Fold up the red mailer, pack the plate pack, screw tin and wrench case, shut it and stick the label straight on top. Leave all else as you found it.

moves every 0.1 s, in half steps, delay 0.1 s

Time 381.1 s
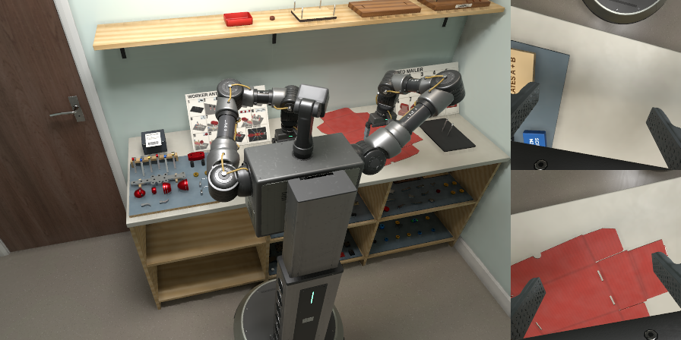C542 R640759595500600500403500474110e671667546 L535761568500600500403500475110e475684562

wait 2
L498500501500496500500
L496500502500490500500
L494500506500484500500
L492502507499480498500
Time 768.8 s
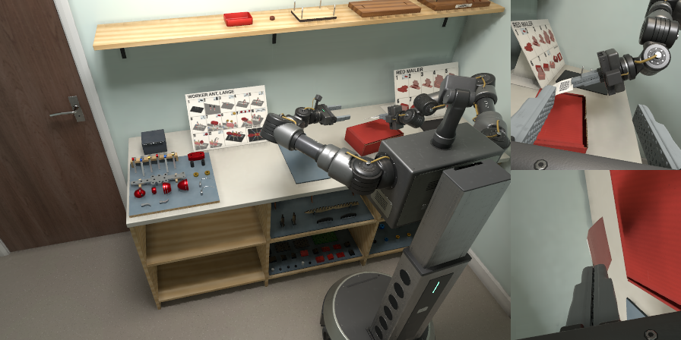C542 R658765648464547580520588457000e743701608 L604739619595505530530499405080e519707541

R514522504
R513518502501502502500e513514495
R505512502
R503508501
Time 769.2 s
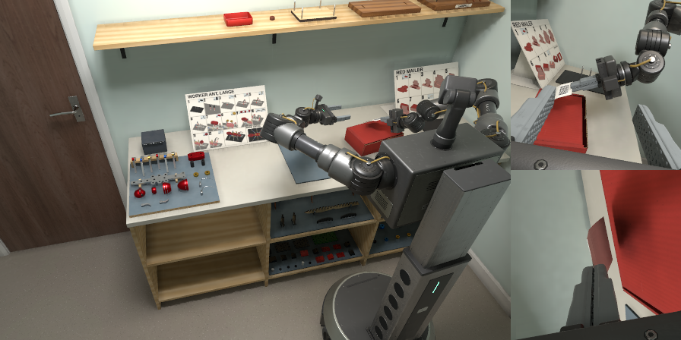C542 R661769649465546582518589458000e748707606 L604739619595505530530500405080e519707541

hold
hold
hold
hold
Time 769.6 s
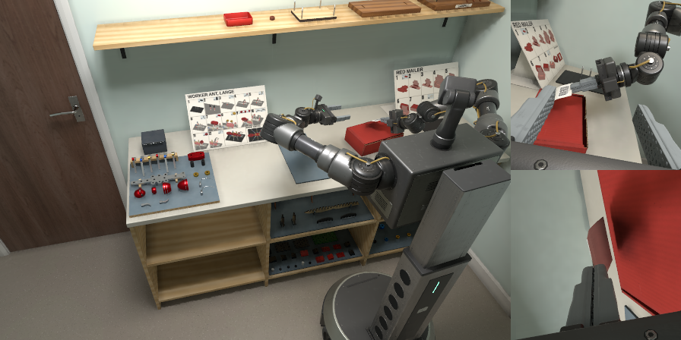C542 R662770649465546582518589458000e748707606 L604739619595505530530500405080e519707541

R495504496
R492510493
R493512495
R496510497
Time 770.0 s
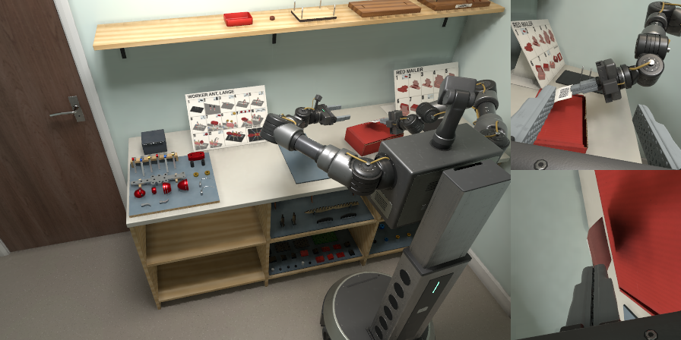C542 R661771648465546582518589458000e748708606 L604739619595505530530499405080e519707541

R500508500
R502508499
R502510499
R501512497502500499500
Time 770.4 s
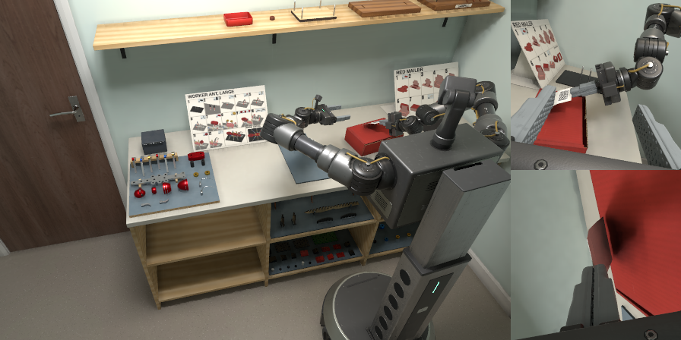C542 R661773648465546582518589458000e747710607 L604739619595505530530499405080e519707541

R502514495
R504514491
R505514488
R503514489
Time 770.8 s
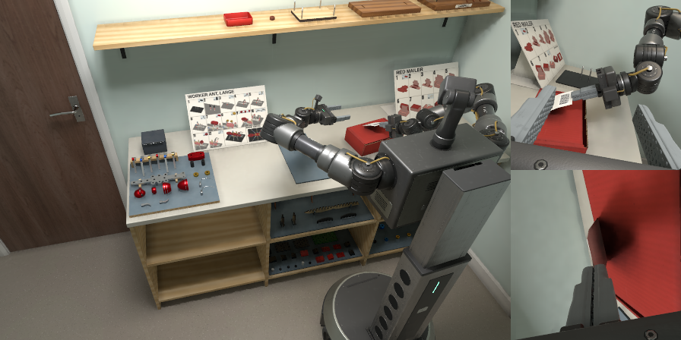C542 R661776647465545582519589459000e748712606 L604739619595505530530499405080e519707541

R502514492
R502514492
R502516492e504520495
R502514492
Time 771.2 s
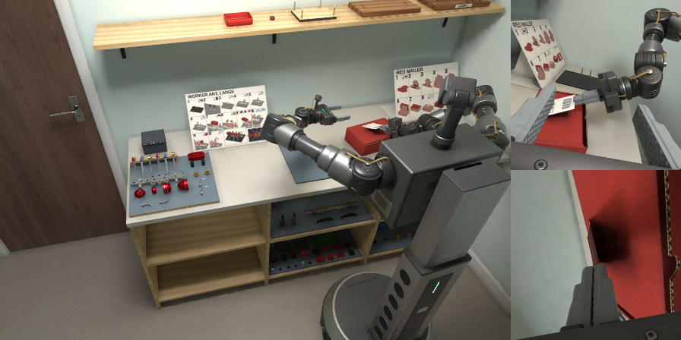C542 R662779645465545582519589459000e748715606 L604739619595505530530499405080e519707541

R503514494e505526497
R503512496
hold
hold
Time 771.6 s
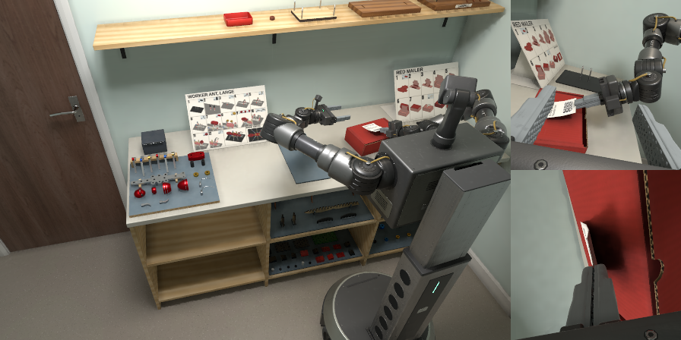C542 R662782644465545582519589459000e749719605 L604739619595505530530499405080e519707541

hold
R499502498
R499506498
R499510498e503518496
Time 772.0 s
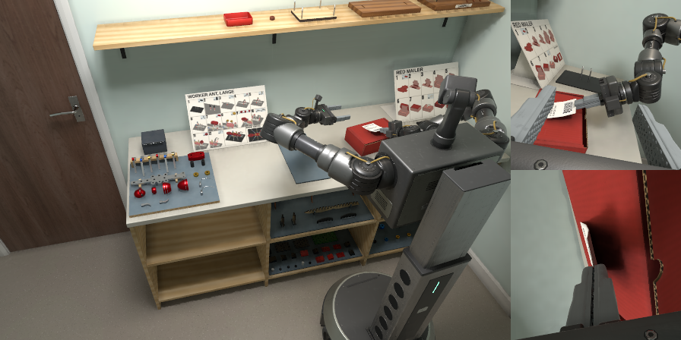C542 R662782644465545582519589459000e749720605 L604739619595505530530500405080e519707541

R502512499
R504514498e506524494
R503512496
R501512497e503524494
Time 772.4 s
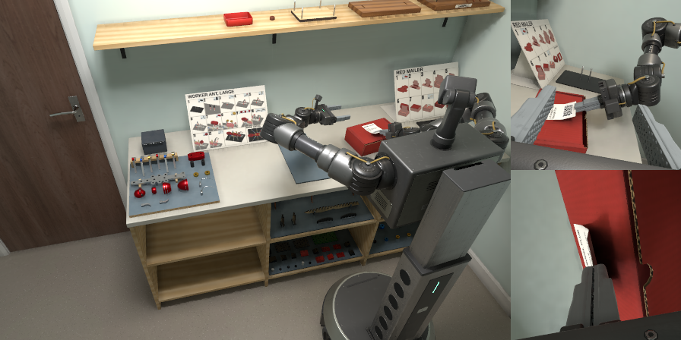C542 R662785644465545582519589459000e750724605 L604739619595505530530499405080e519707541

R499510498
R500510500e503522494
R500508500
R502506499
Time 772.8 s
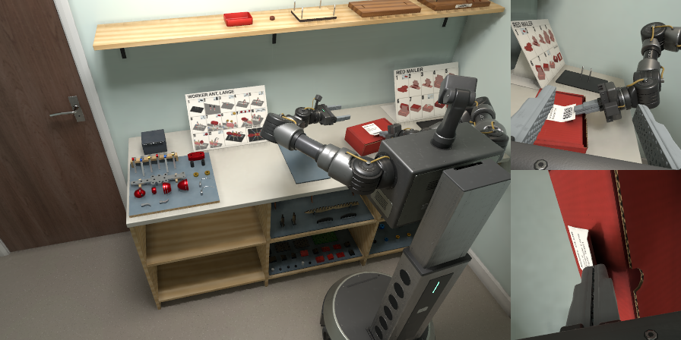C542 R663788643465545582519589459000e750729603 L604739619595505530530499405080e519707541

R501504497
hold
hold
hold
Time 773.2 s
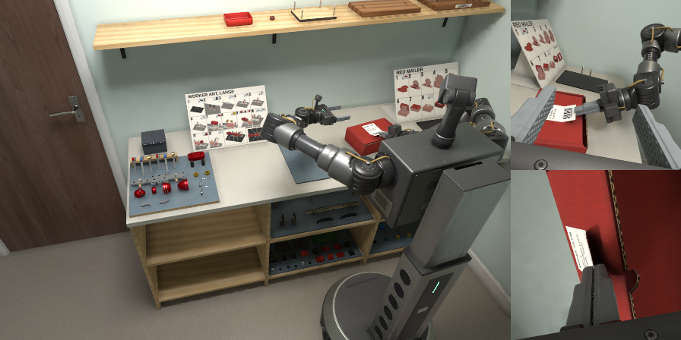C542 R663788643465545582519589459000e750729604 L604739619595505530530499405080e519707541

R500498500500500500514
R499494503500500500510
R497492504
R497494504
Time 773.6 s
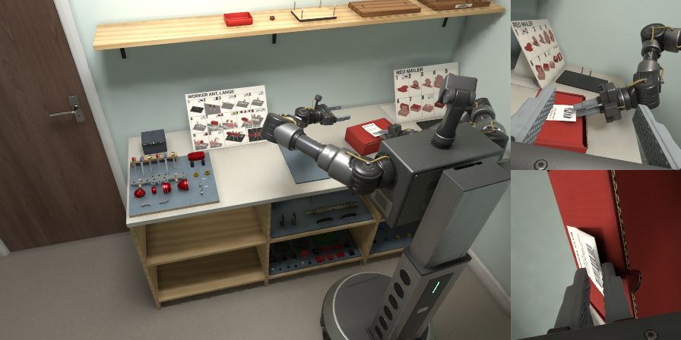C542 R662787644465545582518589459010e750728603 L604739619595505530530499405080e519707541

R498496501500500500504
R498494501
R499496498
R502496495
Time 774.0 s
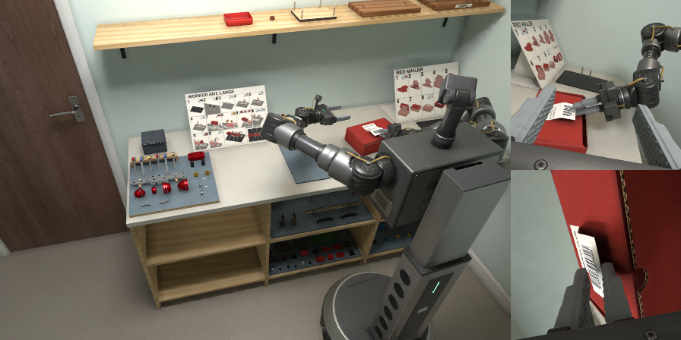C542 R662786644465545582518589459014e750728604 L604739619595505530530499405080e519707541

R503498489
R507498487
R507496484
R507492484500502500496
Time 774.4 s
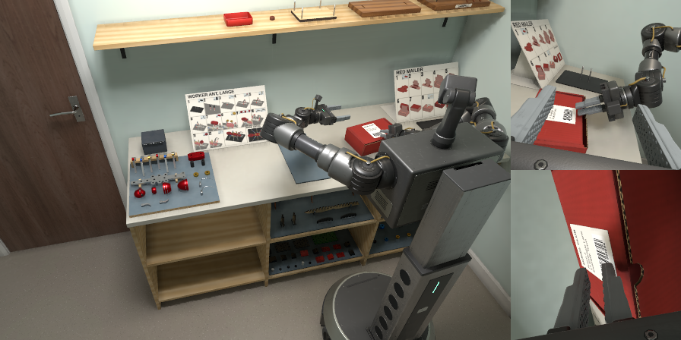C542 R663786642465545582518589459014e751728603 L604739619595505530530499405080e519707541

R505488488
R502486492500500500500
R503490496
hold
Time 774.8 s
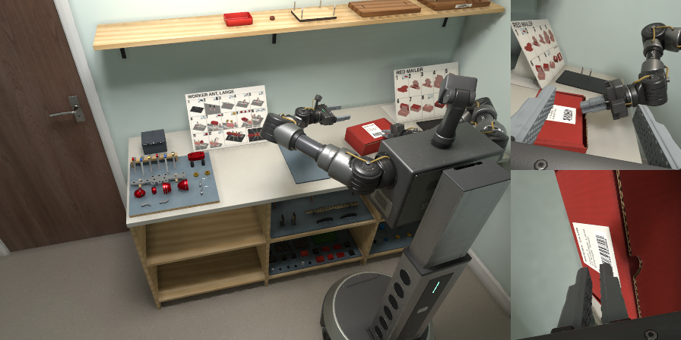C542 R664783640465545582518589459010e752728603 L604739619595505530530499405080e519707541

hold
hold
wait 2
R496496502497500499490
R494492506
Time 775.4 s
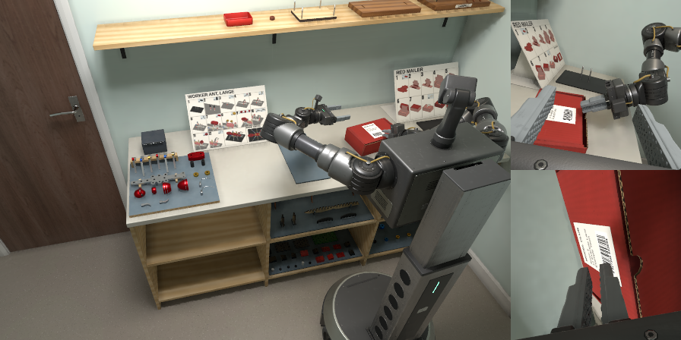C542 R664783640465546582518589458010e752727603 L604739619595505530530499405080e519707541

R493488508496498497500
R495486512494498497500
R494482517491498496500
R496486518488500495500e477480513
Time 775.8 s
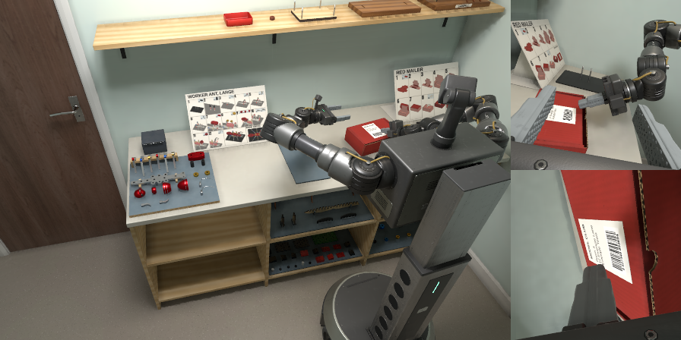C542 R662780642465548580520588456000e753724603 L604739619595505530530499405080e519707541

R497490520485502494500
R497492520484502493500
R496494518484502491500
R495496516481502490500
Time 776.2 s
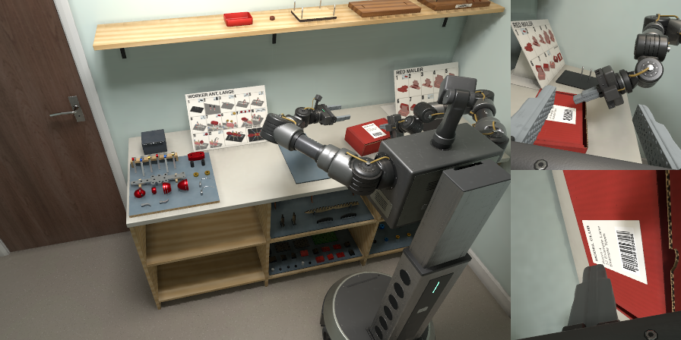C542 R661778646467557575523582448000e748719606 L604739619595505530530500405080e519707541

R496500514481500490500
R496502514478500489500
R497504511478500489500
R496502509479500491500
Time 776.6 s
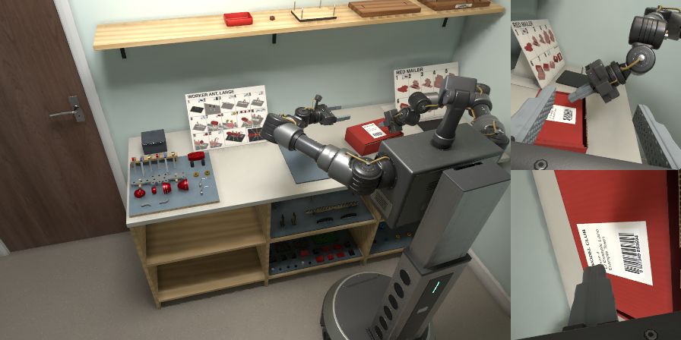C542 R660778649472570566528572436000e742713608 L604739619595505530530499405080e519707541

R495504507479500491500
R496504509479500491500
R495508507479500491500
R495512507478500489500
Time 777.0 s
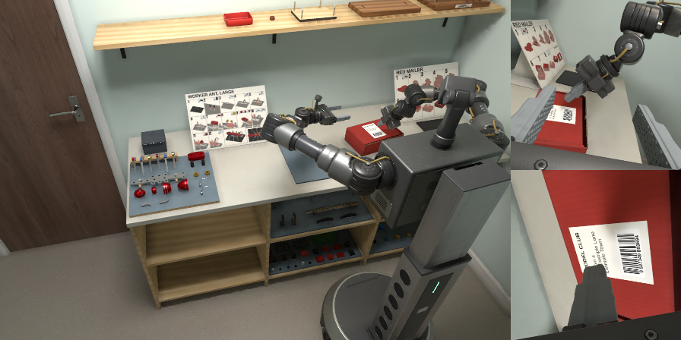C542 R660779651477580555532559426000e737709610 L604739619595505530530499405080e519707541

R495512507478500489500
R496512505479500491500
R496514505479500491500
R497514504479500491500
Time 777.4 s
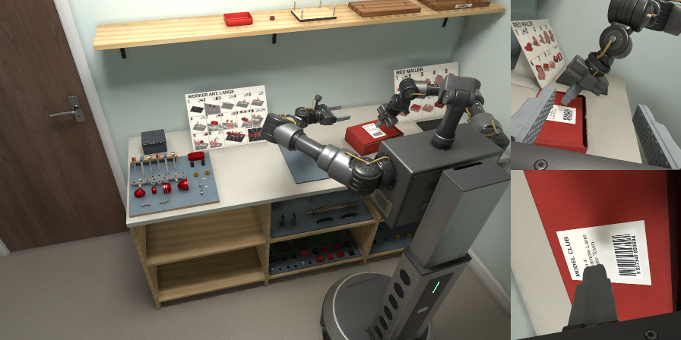C542 R658782652483590539536543417000e728707612 L604739619595505530530499405080e519707541

R497516504479500491500
R498516505481500490500
R497516506478500489500e452490504
R497516506479500491500e446480502
